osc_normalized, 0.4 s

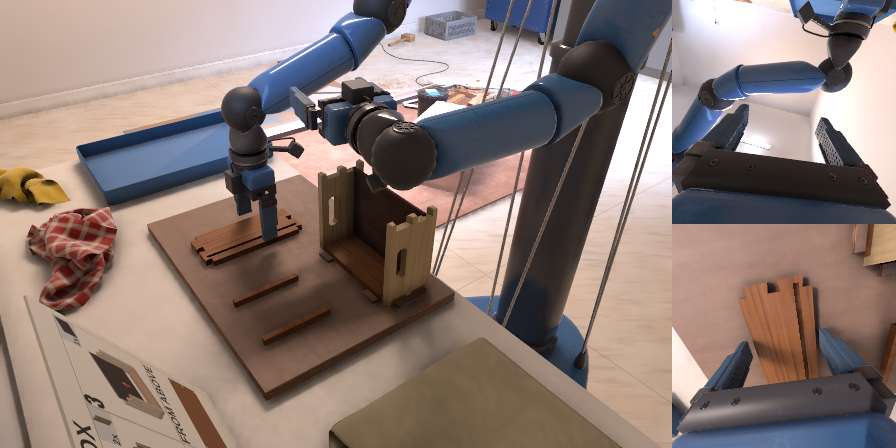R 577 -192 51, 0 0 -100, 0 100 0, 94. L 508 -38 333, -19 -98 0, 98 -19 0, 94. Base. Camera 931 594 617, -47 -68 -56, -82 57 -1

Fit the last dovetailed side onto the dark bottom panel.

[0.001, -0.006, -0.035, 0.000, 0.000, 0.000, -1.00, 0.000, 0.000, 0.000, 0.000, 0.000, 0.000, -1.00, 0.000, 0.000, 0.000]
